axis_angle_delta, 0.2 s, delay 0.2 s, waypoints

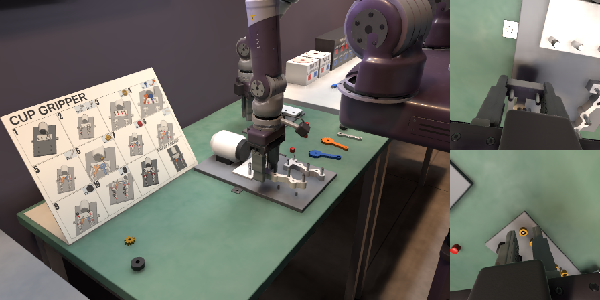R 548 -134 61, 0 0 -100, 86 -50 0, 22. L 309 142 64, -1 1 -100, -1 -100 -1, 47. Base. Camera -127 858 571, 54 -69 -47, -79 -61 -2

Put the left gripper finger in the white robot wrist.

right position: 0.0 0.0 0.0
left position: 0.2 -2.5 -2.1; rotation: -0.54 -0.19 0.82 1.0; gripper: 3.7
base: 0.0 0.0 0.0
